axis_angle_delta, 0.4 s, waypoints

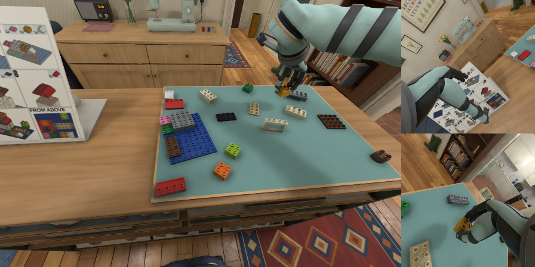R 618 -348 91, 1 0 -100, 19 -98 0, 27, tips 13 18 105, 18 58 106, 4 58 105. L 503 277 332, 0 0 -100, -100 0 0, 81, tips 13 10 103, 18 -89 104, 3 -90 105. Base. Head -9 32. Camera 251 -13 346, 63 -13 -77, -14 -99 5

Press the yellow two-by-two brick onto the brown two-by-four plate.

right position: -5.0 15.8 -0.2; rotation: 0.07 0.34 0.94 0.6; gripper: 1.3; thumb: 0.1 0.9 -0.1; index: 0.0 -0.6 -0.1; middle: 0.0 -0.3 0.0
left position: 0.0 0.1 0.0
base: 0.0 0.0 0.0
